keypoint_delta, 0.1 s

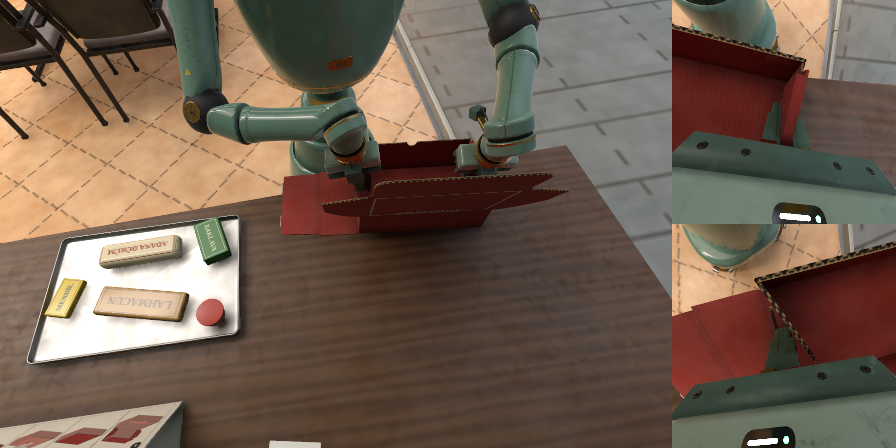R 23 656 482, 17 98 6, 98 -17 3, 0. L 274 654 508, -1 94 35, 100 0 3, 9. Base. Camera 1482, -4 86 50, 100 5 0

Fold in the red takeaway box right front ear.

R527500501487499509488501509 L500508498494497510509497510 B500500500
